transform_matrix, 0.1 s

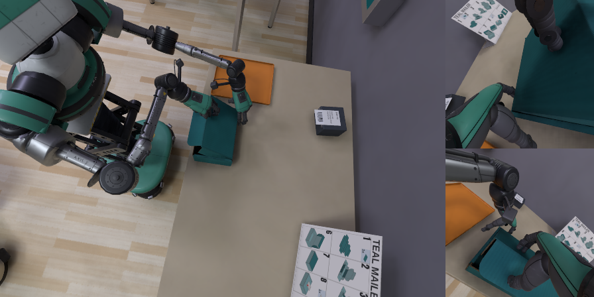R 501 36 948, 9 1 -100, 100 3 9, 57, tips 15 11 125, 24 83 126, 6 83 125, -10 40 66, -21 39 60. L 625 115 836, -10 9 -99, -60 79 13, 96, tips 15 12 123, 23 -104 125, 6 -106 126, -10 -40 66, -21 -39 60. Base. Camera 600 -392 1756, 0 33 -94, 99 16 5
right matrix: -0.028 0.996 0.086 0.501 1.000 0.028 0.006 0.036 0.004 0.086 -0.996 0.948; gripper: 0.057; thumb: 0.015 0.011 0.125; index: 0.024 0.083 0.126; middle: 0.006 0.083 0.125; ring: -0.010 0.040 0.066; little: -0.021 0.039 0.060
left matrix: -0.798 -0.595 -0.096 0.625 -0.603 0.793 0.093 0.115 0.021 0.132 -0.991 0.836; gripper: 0.096; thumb: 0.015 0.012 0.123; index: 0.023 -0.104 0.125; middle: 0.006 -0.106 0.126; ring: -0.010 -0.040 0.066; little: -0.021 -0.039 0.060
base: 0.000 0.000 0.000

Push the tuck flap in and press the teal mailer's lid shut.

right matrix: -0.028 0.996 0.086 0.501 1.000 0.028 0.006 0.036 0.004 0.086 -0.996 0.947; gripper: 0.053; thumb: 0.015 0.014 0.125; index: 0.024 0.081 0.125; middle: 0.006 0.080 0.125
left matrix: -0.798 -0.595 -0.095 0.625 -0.602 0.793 0.091 0.114 0.021 0.130 -0.991 0.835; index: 0.023 -0.106 0.125
